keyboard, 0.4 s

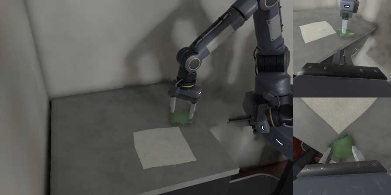R 140 583 794, -2 100 1, -89 -2 46, 65. L 307 566 710, -80 47 37, 42 0 91, 13. Camera 1506, 0 55 84, 100 -1 0

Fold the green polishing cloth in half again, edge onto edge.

R> d17 r20 w5 i1 q15 j3 x12
